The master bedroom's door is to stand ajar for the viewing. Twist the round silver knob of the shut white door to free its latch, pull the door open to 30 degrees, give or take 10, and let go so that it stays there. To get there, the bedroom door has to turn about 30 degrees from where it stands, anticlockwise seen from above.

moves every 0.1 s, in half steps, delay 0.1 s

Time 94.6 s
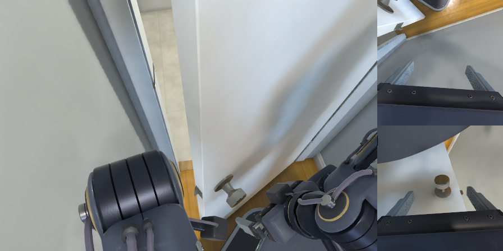C559 R531633277473591530420496440110e596532299 L478610260486599495475492403110e517537193

done
